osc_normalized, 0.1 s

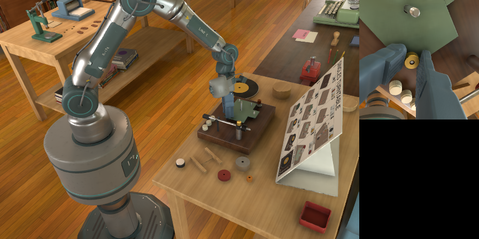R 538 183 71, 9 -22 -97, 36 -90 24, 19. Base. Camera 663 -803 876, -25 73 -63, 97 24 -10

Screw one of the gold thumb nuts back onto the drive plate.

[-0.007, 0.002, 0.000, -0.005, -0.012, -0.350, 0.70, 0.000, 0.000, 0.000]
